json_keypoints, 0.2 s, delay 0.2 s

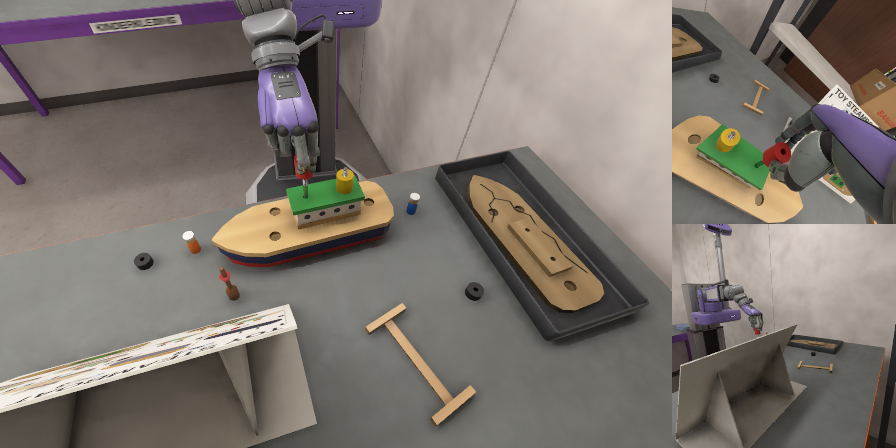R 677 -55 204, 4 0 -100, 99 14 4, 23, tips 15 28 122, 23 66 123, 6 66 123, -8 28 64, -17 31 56. Base. Camera 1102 -80 574, -61 11 -79, 17 99 1
{"arm": {"points": [671.8, -54.9, 324.2, 655.5, -58.1, 203.5, 698.2, -52.3, 205.2], "thumb": [14.9, 27.9, 121.7], "index": [23.5, 65.9, 122.7], "middle": [6.4, 66.0, 122.9], "ring": [-8.3, 28.5, 63.9], "little": [-17.3, 31.2, 56.2]}, "base": [0.0, 0.0, 0.000]}

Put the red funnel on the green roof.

{"arm": {"points": [669.8, -52.4, 322.1, 663.5, -57.3, 201.5, 691.1, -53.5, 203.2], "thumb": [15.9, 39.2, 118.6], "index": [22.5, 60.8, 121.6], "middle": [6.3, 59.5, 120.6], "ring": [-8.7, 28.6, 62.5], "little": [-16.7, 31.3, 56.9]}, "base": [-0.1, 0.0, 0.000]}
